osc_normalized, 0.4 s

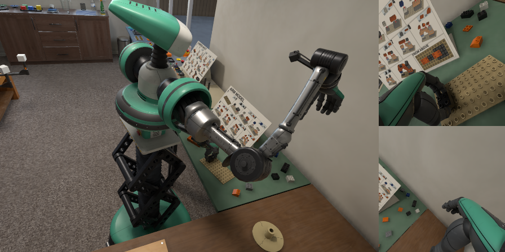R 331 -484 527, 0 0 -100, 100 0 0, 96, tips 15 -12 123, 21 106 124, 4 106 125, -13 107 122, -28 104 102. L 273 -146 25, 0 -2 -100, -100 -9 0, 26, tips 15 -24 124, 24 -65 125, 6 -65 125, -10 -43 56, -22 -42 51. Base. Camera -372 -743 884, 49 63 -60, 83 -54 11

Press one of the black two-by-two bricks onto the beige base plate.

[0.000, 0.000, 0.000, 0.000, 0.000, 0.000, -1.00, 0.000, 0.000, 0.000, 0.000, 0.000, 0.000, 0.000, 0.000, 0.000, 0.000, 0.000, 0.000, 0.000, 0.000, 0.000, 0.000, 0.000, 0.000, 0.000, 0.000, 0.000, 0.36, -0.022, 0.216, 0.070, 0.014, -0.110, 0.032, 0.005, -0.109, 0.039, 0.000, 0.000, 0.000, 0.000, 0.000, 0.000, 0.000, 0.000, 0.000]
